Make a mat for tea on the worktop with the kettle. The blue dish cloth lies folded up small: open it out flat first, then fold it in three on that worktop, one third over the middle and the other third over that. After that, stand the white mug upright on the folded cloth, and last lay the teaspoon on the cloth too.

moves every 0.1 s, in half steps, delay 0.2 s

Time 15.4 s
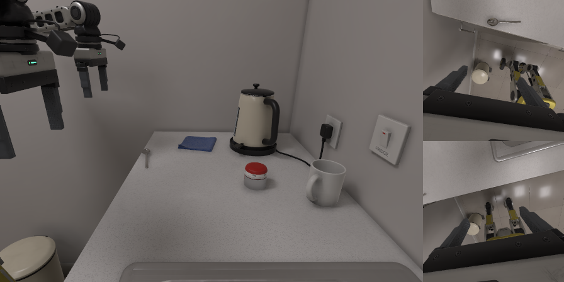C521 R433535338500600500502500400110e429494267 L413536438500600500502500400110e344493457

hold
E492499
E471497
E440494
E407491
E379488
E361486
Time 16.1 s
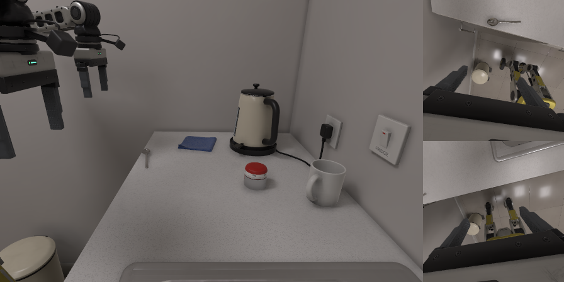C521 R433535338500600500502500400110e429494267 L413536438500600500502500400110e344493457

E352485
E355485
E368487
E392489
E425493
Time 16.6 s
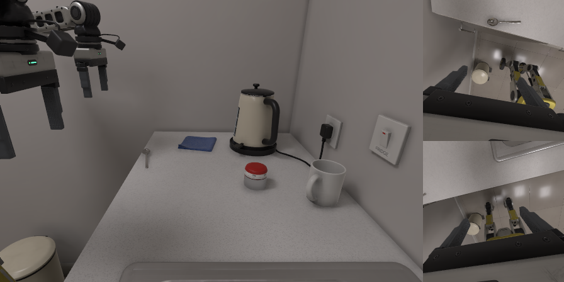C521 R433535338500600500502500400110e429494267 L413536438500600500502500400110e344493457

hold
hold
hold
hold
hold
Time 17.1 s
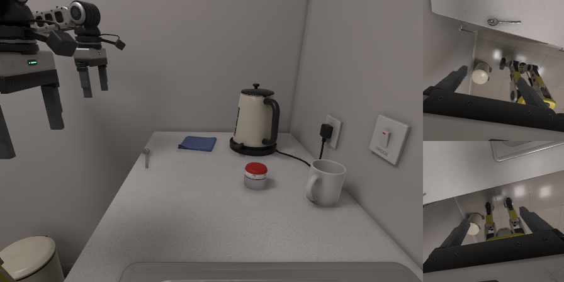C521 R433535338500600500502500400110e429494267 L413536438500600500502500400110e344493457

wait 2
E504500
E524502
E555505
E589509
E615511
E630512
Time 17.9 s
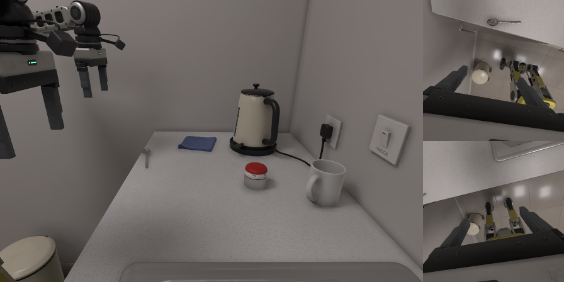C521 R433535338500600500502500400110e429494267 L413536438500600500502500400110e344493457

E629512
E613511
E584508
hold
hold
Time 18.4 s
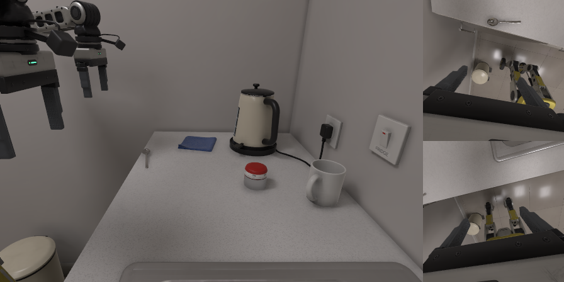C521 R433535338500600500502500400110e429494267 L413536438500600500502500400110e344493457

hold
hold
hold
hold
hold
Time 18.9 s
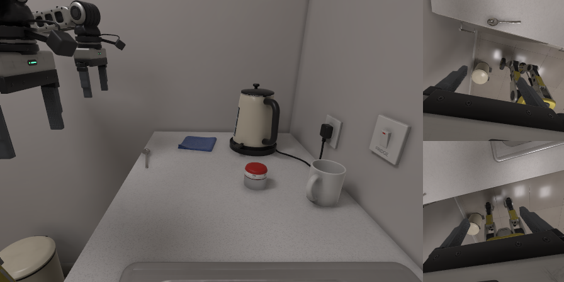C521 R433535338500600500502500400110e429494267 L413536438500600500502500400110e344493457

hold
L504502502496494498500
L508504506490482498500e500514506
L516506509481466499500e503526512
L524512515472450499500e506536516
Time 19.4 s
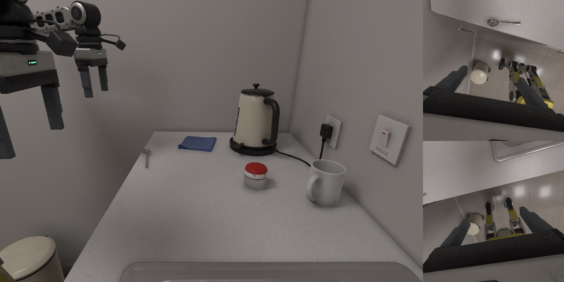C521 R433535338500600500502500400110e429494267 L414536438501600497508497400110e344494457

L532516518465438500500e510546517
L540520519461428505500e516556520
L546526519456422512500e525558519
L551532519453420519500e528558516
L556534517452420525500e536556513
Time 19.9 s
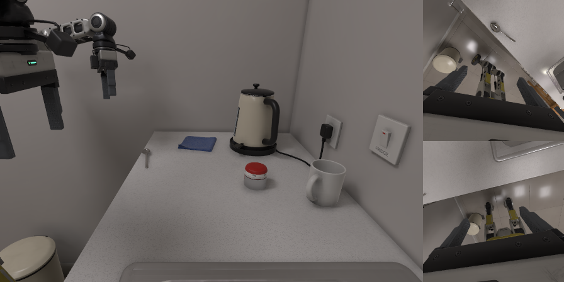C521 R433535338500600500502500400110e429494267 L423541443509594466563468429110e348507462

L559536514456424531500e545550511
L559536510459432535500e544544508
L554534505463438536500e544536503
L549528503468448534500e541530500
L542524503476458531500e536524498
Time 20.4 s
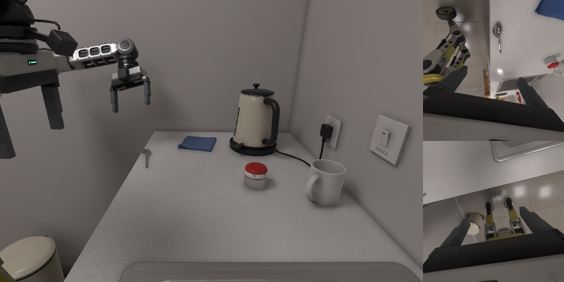C521 R433535338500600500502500400110e429494267 L439550446517577439598479500110e360520464

L532518501484468523500e528516501
L522512500489480515500e517508501
L511506500495490507500e508504501
Le501500503
L500500500500500500500
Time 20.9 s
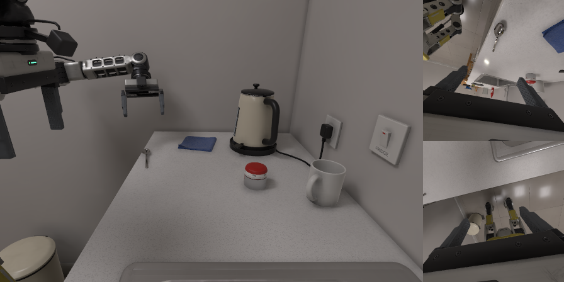C521 R433536338500600500502500400110e429494267 L446555447519571432596500527110e367524464

hold
hold
R500504500 L500504500
R500514500e500516500 L500514500e498512499
R500530500e500532500 L499530502e498528499
R500544500e500542500 L500542500e498538499
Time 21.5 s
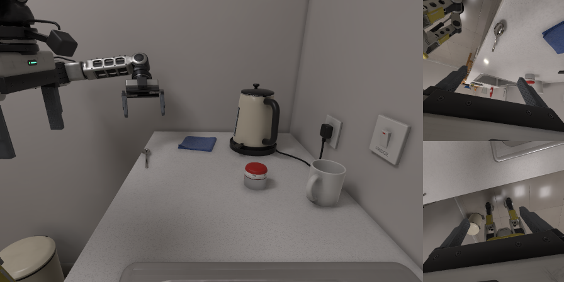C521 R432536338500600500502500400110e429496267 L446555447519571432596500527110e367525464

R500550500e501544498 L500550500e498542499
R500546500e500544500 L500546500e500542500
R500542500e500544500 L500544500e500542500
R500542500e500542500 L500540500e500544500
R500540500e500540500 L500538500e500542500
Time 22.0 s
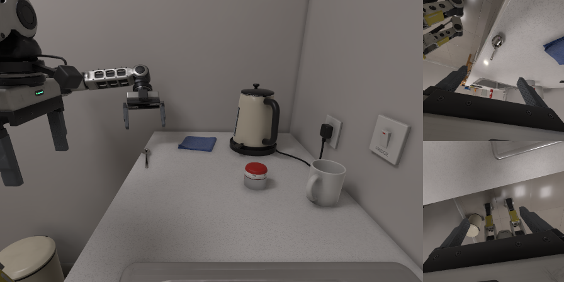C521 R433548338500600500502500400110e429508267 L446567447519571432596500527110e367536464

R500528500e497534501 L500530500e502540501
R500512500 Le502524501
hold
hold
hold
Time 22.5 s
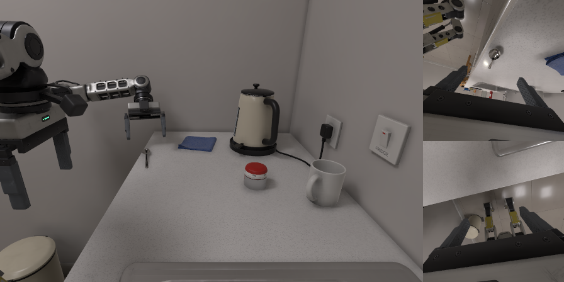C521 R433555338500600500502500400110e429514267 L446574447519571432596500527110e367544464

hold
L497520497500500500463
L492538492500500500460
L492544492500500500460
L493542495500500500470
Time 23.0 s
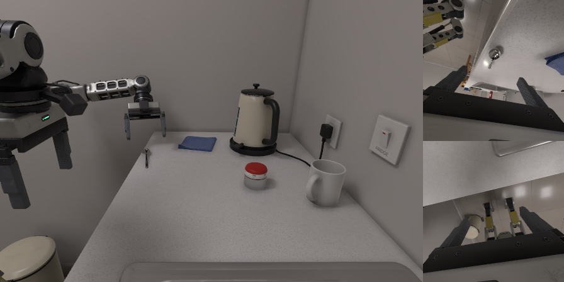C521 R432555338500600500502500400110e429514267 L446577446519571432596500527083e366544464

L495534496
L499526497
L501522498
L502522496
hold
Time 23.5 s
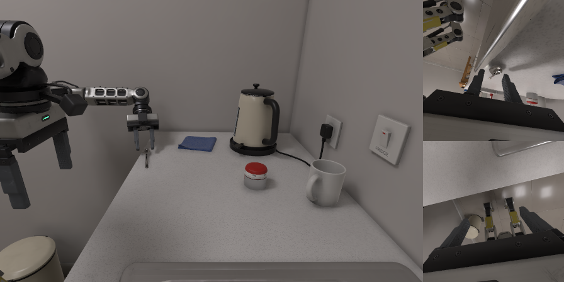C521 R432555338500600500502500400110e429514267 L445587445519571432596500527040e365544464

hold
hold
L501506498
L501508498
L501510498
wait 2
L501504498
L501502498501500503490
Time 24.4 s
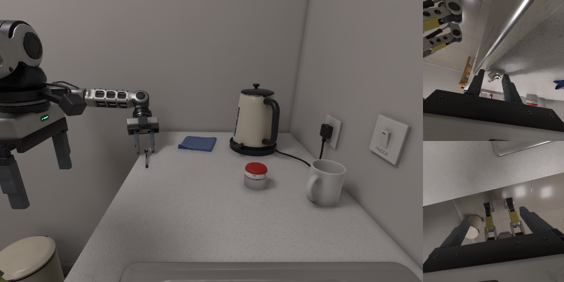C521 R432555338500600500502500400110e429514267 L445589445520570432596499527039e364544464

L501500498
L500500500499500502500
hold
L500500500
L500500500500500500490
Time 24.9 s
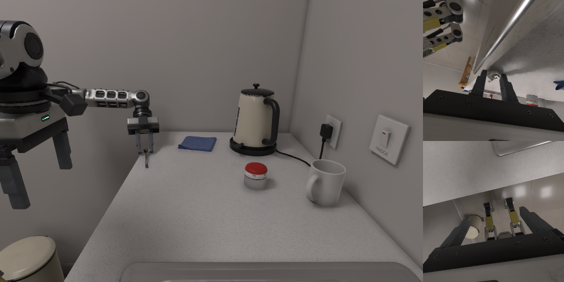C521 R432556338500600500502500400110e429514267 L445589445519571432596500527029e365545464

hold
L500500500500500500490
L500500500500500500490
L500500500500500500490
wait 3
L500498500
L507480499
L515462500
L517456501
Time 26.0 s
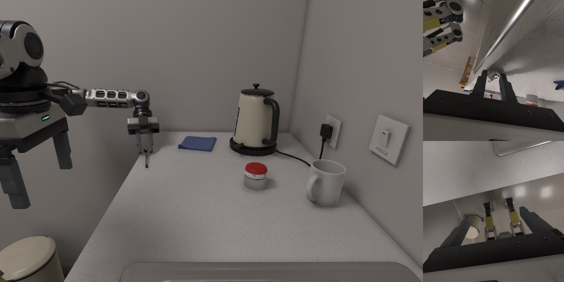C521 R432555338500600500502500400110e429514267 L445587445519571432596500527027e365545464

L515458500
L509474499
hold
hold
hold
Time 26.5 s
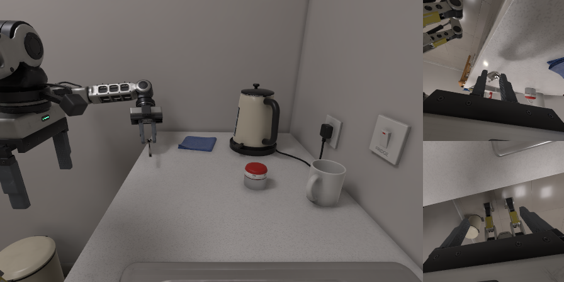C521 R432555338500600500502500400110e429514267 L448579445519571432596500527027e368545464

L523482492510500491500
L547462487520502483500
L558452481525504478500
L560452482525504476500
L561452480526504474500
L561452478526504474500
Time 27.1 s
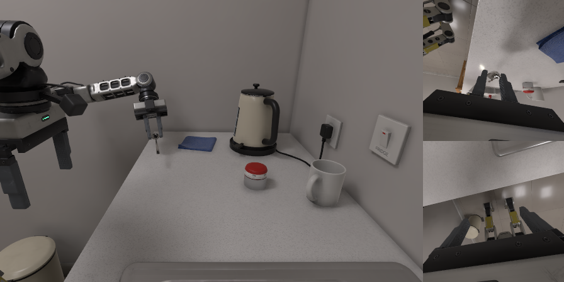C521 R433556338500600500502500400110e429514267 L458571442527577442596484524027e375546463

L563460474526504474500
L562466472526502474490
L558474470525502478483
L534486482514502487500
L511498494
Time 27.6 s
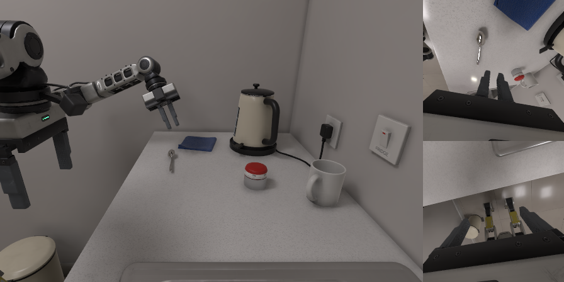C521 R432556338500600500502500400110e429514267 L475560435544581461589457513001e386545459

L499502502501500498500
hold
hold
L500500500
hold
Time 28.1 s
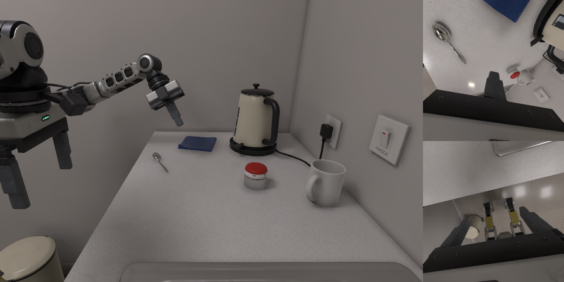C521 R433555338500600500502500400110e429514267 L478559433547580464588453511000e387546459

hold
L483518504488496508510
L467536506476494516517
L459542509471492518500
L458542508471492518509
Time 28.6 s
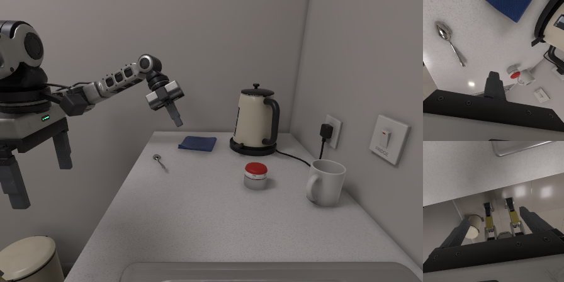C521 R433556338500600500502500400110e429514267 L475561434545580460589457515012e384546460

L458542508470492520500
L459542509470492520508
L459542509472492521500
L459540509473492519508
L462538508473492519500
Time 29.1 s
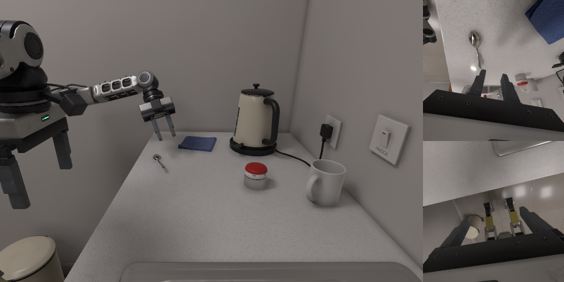C521 R432556338500600500502500400110e429514267 L464573436535573441593480531034e374547463

L466536508473492517500
L479522504485496511500
hold
hold
L500500500
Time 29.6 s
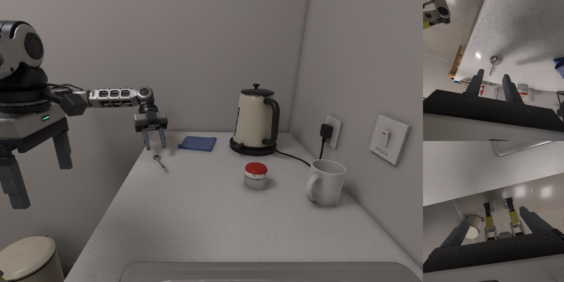C521 R432556338500600500502500400110e429514267 L456581438530564429592500539042e369547464

L500502500
L501510498
L502518496
L502522496
L502524496500500500497
L502524496500500500497
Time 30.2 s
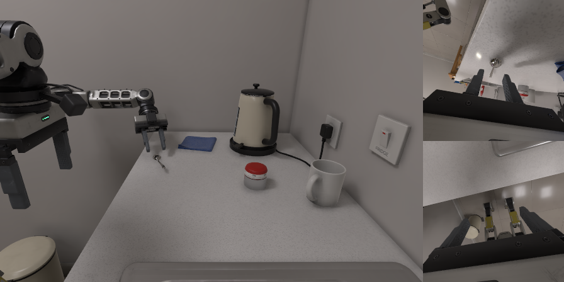C521 R432556338500600500502500400110e429514267 L456584437529565430592500538042e369547464

L502520496
L501512498
hold
hold
hold
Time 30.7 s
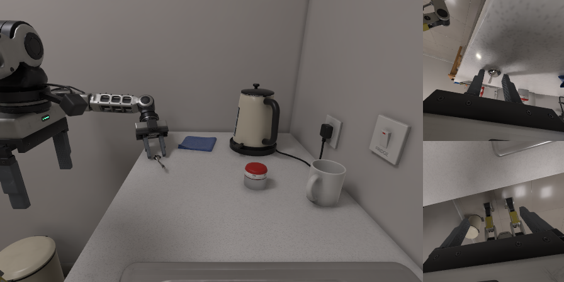C521 R432556338500600500502500400110e429514267 L457588436529565429592500538039e369548463

hold
L500500500500500500491
hold
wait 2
L500500500500500500490
hold
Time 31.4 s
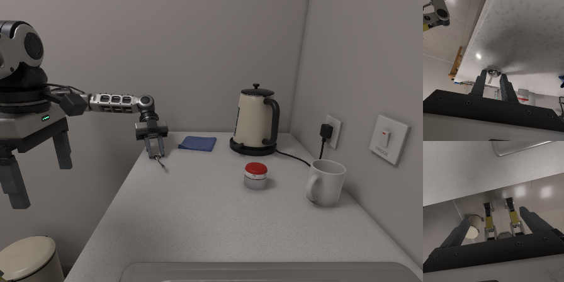C521 R432556338500600500502500400110e429514267 L457588436529565429592500538030e369548463

hold
hold
L500500500500500500490
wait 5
L505488498
L510468496
L516452494
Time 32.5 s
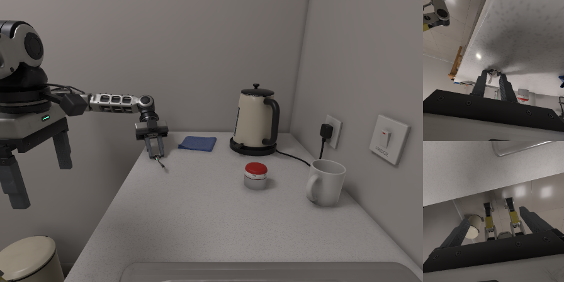C521 R432556338500600500502500400110e429514267 L457588436529565430592500538027e370548463

L516448494
L512460497
L505482498
hold
hold
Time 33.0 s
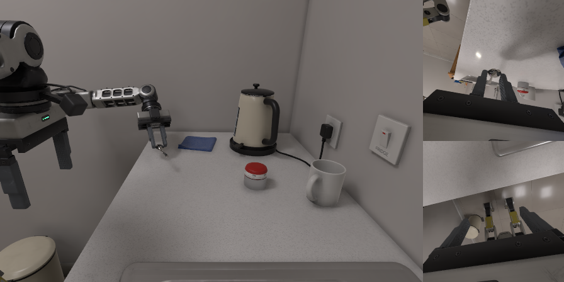C521 R432556338500600500502500400110e429514267 L460577435529565430592500538027e373549463

hold
L522484494510502491500
L542466487523502481500
L551458482529504478500
L553456483529504478500
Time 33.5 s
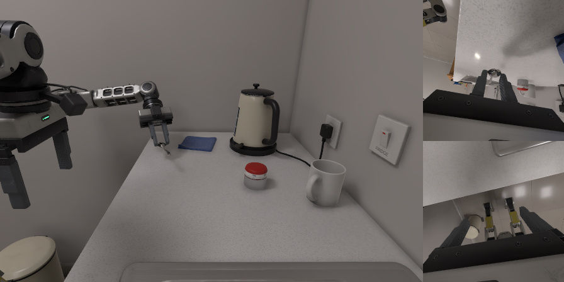C521 R433556338500600500502500400110e429514267 L465574434533568435592491537027e376549462

L555458484529504478500
L555462482529504478500e538490488
L555466478529504478500
L556470476530504476500
L551476476530504476500
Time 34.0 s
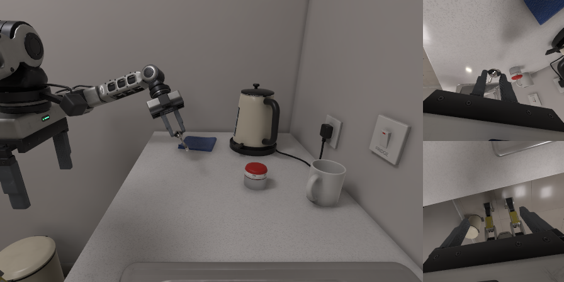C521 R432556338500600500502500400110e429515267 L479563429546576453589463526027e387547459

L549480475529504478500
L550484473529504478500
L553488472529504478500
L551490472529504478500
L552490470528504475500
